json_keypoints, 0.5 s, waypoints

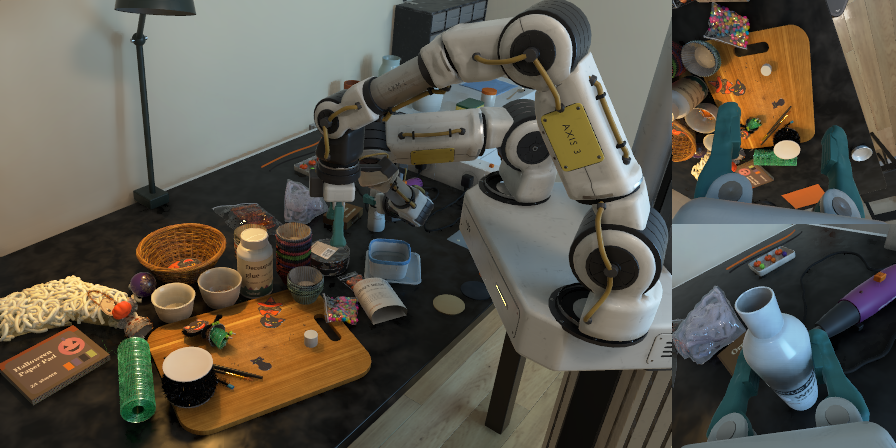R 248 -549 847, 29 -89 -34, -95 -31 0, 40. L 397 -70 1057, 0 0 -100, 0 100 0, 72. Camera 485 818 1598, -8 -85 -52, -100 8 4
{"right": {"points": [213.1, -441.7, 888.3, 276.4, -539.6, 847.0, 219.0, -558.2, 847.0]}, "left": {"points": [396.9, -69.9, 1177.5, 396.7, -23.6, 1057.6, 396.7, -115.6, 1057.4]}}

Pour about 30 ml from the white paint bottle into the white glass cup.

{"right": {"points": [212.8, -441.1, 899.9, 271.3, -540.6, 858.4, 223.4, -556.1, 858.6]}, "left": {"points": [396.7, -69.7, 1177.5, 396.7, -23.6, 1057.6, 396.6, -115.6, 1057.4]}}
